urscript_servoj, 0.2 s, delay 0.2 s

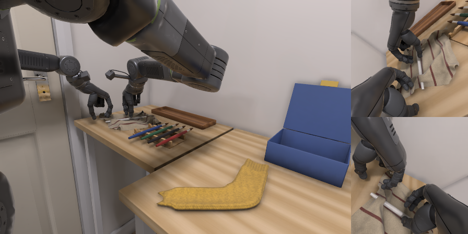R joints 57 49 -62 85 57 -53 19, 576 -278 34, 0 0 -100, 96 27 0, 19, tips 15 30 125, 24 63 126, 6 63 126, -10 40 66, -21 39 60. L joints 75 -8 -89 44 78 -45 -3, 568 -163 31, -1 2 -100, -57 82 2, 38, tips 15 -20 125, 24 -73 126, 7 -73 125, -10 -40 66, -22 -39 60. Torso joints 327. Base. Camera -242 -285 273, 93 -22 -30, -22 -97 3
servoj([0.9882, 0.8544, -1.0844, 1.4850, 0.9931, -0.9265, 0.3287]) # right
rq_move(205) # right
set_thumb([0.015, 0.030, 0.125]) # right
set_index([0.024, 0.063, 0.126]) # right
set_middle([0.006, 0.063, 0.126]) # right
set_ring([-0.010, 0.040, 0.066]) # right
set_little([-0.021, 0.039, 0.060]) # right
servoj([1.3127, -0.1441, -1.5473, 0.7660, 1.3545, -0.7896, -0.0457]) # left
rq_move(155) # left
set_thumb([0.015, -0.020, 0.125]) # left
set_index([0.024, -0.073, 0.126]) # left
set_middle([0.007, -0.073, 0.125]) # left
set_ring([-0.010, -0.040, 0.066]) # left
set_little([-0.022, -0.039, 0.060]) # left
set_torso([0.327])
set_base([0.000, 0.000, 0.0000])

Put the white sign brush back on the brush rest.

servoj([0.9605, 0.8400, -1.0898, 1.4610, 0.9729, -0.8919, 0.3271]) # right
rq_move(204) # right
set_thumb([0.014, 0.030, 0.125]) # right
set_index([0.024, 0.064, 0.126]) # right
set_ring([-0.010, 0.040, 0.065]) # right
set_little([-0.021, 0.039, 0.059]) # right
servoj([1.2867, -0.1799, -1.5420, 0.6894, 1.3647, -0.7878, -0.0972]) # left
rq_move(154) # left
set_thumb([0.015, -0.020, 0.124]) # left
set_index([0.024, -0.074, 0.125]) # left
set_middle([0.006, -0.073, 0.125]) # left
set_ring([-0.010, -0.040, 0.065]) # left
set_little([-0.021, -0.039, 0.059]) # left
set_base([0.000, 0.000, -0.0004])
